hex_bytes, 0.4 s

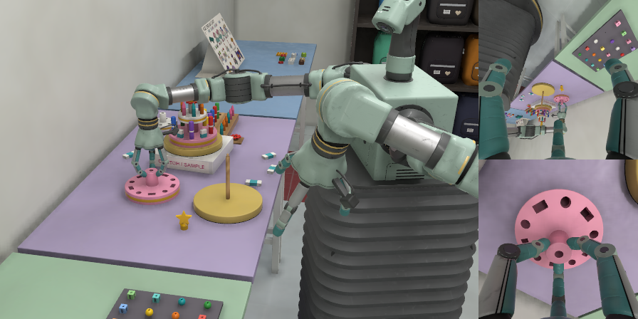R -271 757 1520, 0 100 0, 7 0 -100, 31, tips 0 -22 146, 20 11 146, -21 13 146. L 116 490 861, -20 91 38, -55 22 -81, 142, tips 0 82 147, 71 -41 147, -71 -41 147. Base. Camera 831, 0 43 90, 100 -1 0

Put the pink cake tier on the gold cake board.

8027F85E2800800800E2C8008008007FE80E800800800800800800800800800800000800800800800800800800800800800800800
